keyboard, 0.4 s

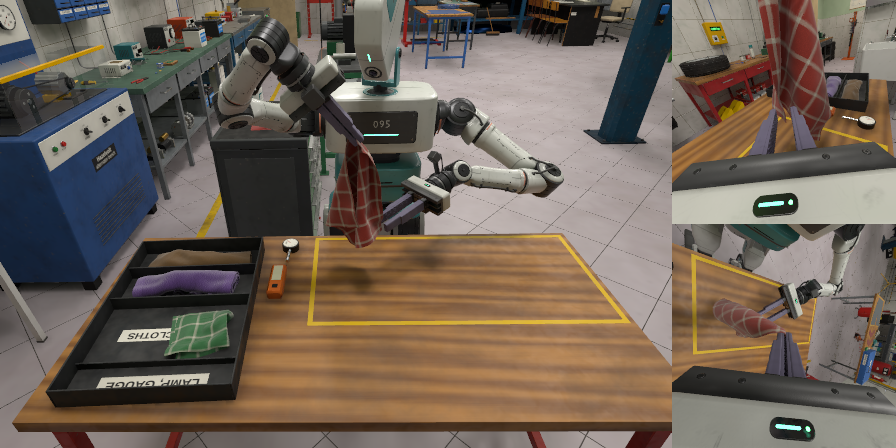R 35 312 840, 61 77 18, 79 -62 -4, 2. L 106 540 861, -80 23 -56, -58 0 82, 25. Base. Camera 1535, -1 53 85, 100 2 0

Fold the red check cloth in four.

R> x2 L> a12 f3 s11 z5
